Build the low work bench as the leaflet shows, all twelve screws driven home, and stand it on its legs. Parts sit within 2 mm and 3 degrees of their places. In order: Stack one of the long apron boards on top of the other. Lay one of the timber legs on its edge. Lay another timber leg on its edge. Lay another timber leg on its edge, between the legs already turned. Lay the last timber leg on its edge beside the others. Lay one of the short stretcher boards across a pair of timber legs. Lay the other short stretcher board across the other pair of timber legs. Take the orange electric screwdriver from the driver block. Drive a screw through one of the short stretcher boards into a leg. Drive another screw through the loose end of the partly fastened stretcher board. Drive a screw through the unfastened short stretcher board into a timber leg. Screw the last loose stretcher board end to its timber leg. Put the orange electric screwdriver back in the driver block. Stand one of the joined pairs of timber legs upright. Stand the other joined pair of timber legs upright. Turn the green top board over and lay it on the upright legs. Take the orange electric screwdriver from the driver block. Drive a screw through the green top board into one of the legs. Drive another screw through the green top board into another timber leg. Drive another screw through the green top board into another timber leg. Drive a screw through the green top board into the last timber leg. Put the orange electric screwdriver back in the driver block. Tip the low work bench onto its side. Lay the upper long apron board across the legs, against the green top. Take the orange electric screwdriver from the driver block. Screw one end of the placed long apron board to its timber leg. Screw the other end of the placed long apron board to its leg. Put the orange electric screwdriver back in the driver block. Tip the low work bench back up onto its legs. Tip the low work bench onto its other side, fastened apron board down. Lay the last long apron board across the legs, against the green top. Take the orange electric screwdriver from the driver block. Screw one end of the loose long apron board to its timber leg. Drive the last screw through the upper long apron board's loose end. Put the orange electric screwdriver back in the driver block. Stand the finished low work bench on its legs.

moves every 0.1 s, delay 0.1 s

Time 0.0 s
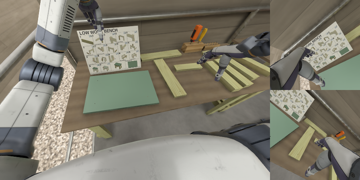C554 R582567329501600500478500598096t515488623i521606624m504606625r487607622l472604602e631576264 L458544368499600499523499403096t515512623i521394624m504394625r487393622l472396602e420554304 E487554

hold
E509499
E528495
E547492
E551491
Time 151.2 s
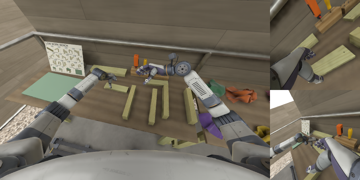C552 R508591347422554469464501593085t515497625i521597626m504597625r487597622l473596606e604600281 L448650388499600499475499403079t515500624i521406626m504406625r488405622l473408608e404599291 E500552

R519476514485516512500
R518476514486516512500
R517476514486516513500
R518476514486516513500
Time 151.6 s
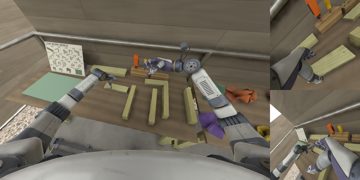C552 R516578354407531481486518597085t515497625i521597626m504597625r487597622l473596606e608599279 L448651388499600500475500403079t515500624i521406626m504406625r488405622l473408608e404599291 E500552

R517479513487514511500
R514481511489512509500
R509485508492509507500
R506490506495506505500
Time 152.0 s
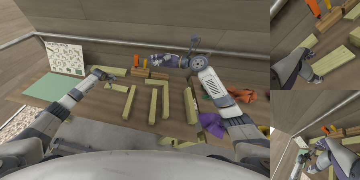C552 R522570359401516494500532595085t515497625i521597626m504597625r487597622l473596606e610598278 L448651388499600500475500403079t515500624i521406626m504406625r488405622l473408608e404599291 E500552

R503495503497503502500
hold
hold
hold
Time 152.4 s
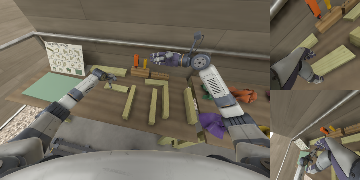C552 R524567361401512499504537593085t515497625i521597626m504597625r487597622l473596606e610597278 L448651388499600500475500403079t515500624i521406626m504406625r488405622l473408608e404599291 E500552

L500503500
L501508500
L501514501
L502519501
L502523501
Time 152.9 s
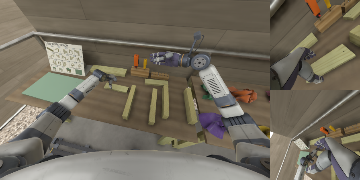C552 R524567361401512499503537593085t515497625i521597626m504597625r487597622l473596606e610597278 L449654388499600500475499403079t515500624i521406626m504406625r488405622l473408608e405600291 E500552

L501523501
L500518502
L501512501
L500506500
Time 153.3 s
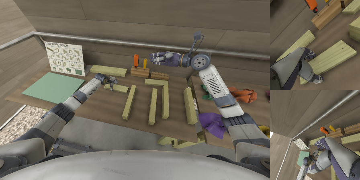C552 R524567361401512499503537593085t515497625i521597626m504597625r487597622l473596606e610597278 L449662389499600500475499403079t515500624i521406626m504406625r488405622l473408608e408602291 E500552

hold
hold
Lt500495500i500503500m500505500r500505500l499506501
Ll499506501
